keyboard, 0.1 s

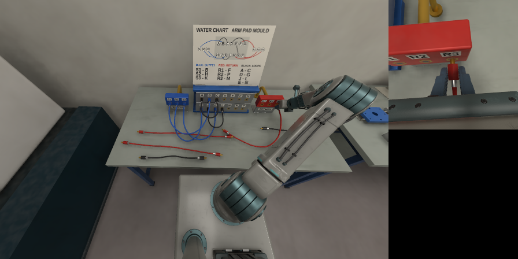R 570 631 625, 1 82 57, 100 0 -2, 19. Base. Head 0 55. Camera 1538, 0 82 57, 100 0 0

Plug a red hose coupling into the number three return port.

> w2 x19
